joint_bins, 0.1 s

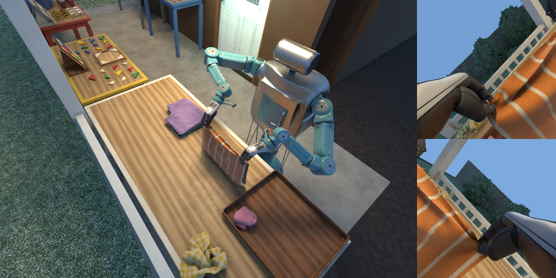R joints 109 48 -106 125 32 -63 86, 540 -141 1052, 36 7 -93, 91 18 36, 2, tips 16 37 124, 22 52 126, 5 55 124. L joints 53 44 -40 126 29 -79 44, 539 177 1054, 36 -8 -93, -91 19 -37, 1, tips 19 -39 123, 24 -54 125, 5 -55 125. Torso joints 311. Base. Camera 1086 535 1970, -41 -49 -77, -80 60 4

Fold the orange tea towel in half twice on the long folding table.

128 127 129 124 128 131 126 0 128 128 128 128 128 128 128 128 128 129 126 128 125 127 130 127 0 128 128 128 128 128 128 128 129 129 128 128 128 128
